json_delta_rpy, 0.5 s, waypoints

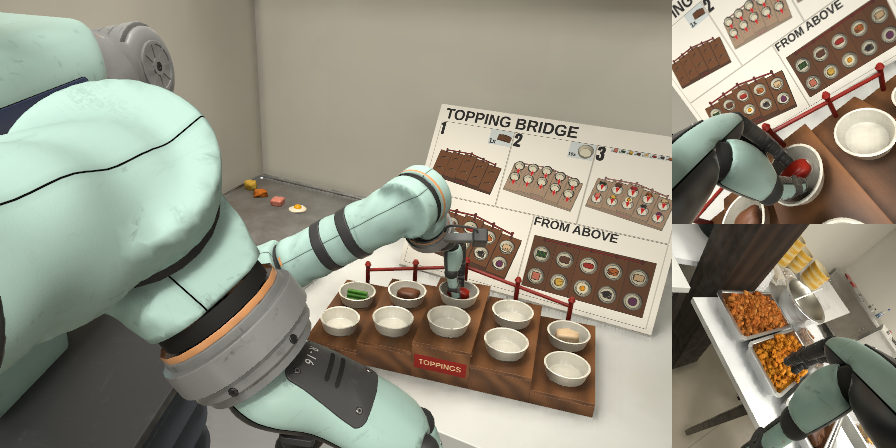R 390 -211 284, 0 0 -100, 100 0 0, 81, tips 13 -10 103, 18 89 104, 3 89 105. L 440 379 79, 20 -3 -98, -18 -98 0, 6, tips 13 -27 105, 13 -53 106, 6 -37 59. Base. Camera 420 -430 557, -18 89 -43, 98 19 0

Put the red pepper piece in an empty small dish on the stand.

{"right": {"position": {"x": 0.2, "y": -0.4, "z": -0.2}, "rotation": {"roll": 0.0, "pitch": -0.2, "yaw": 0.0}}, "left": {"grip": 0.16, "thumb": {"thumb_x": -0.1, "thumb_y": 5.8, "thumb_z": 0.1}, "index": {"index_x": 0.0, "index_y": -3.8, "index_z": 0.1}, "middle": {"middle_x": 0.0, "middle_y": 0.1, "middle_z": 0.5}}}
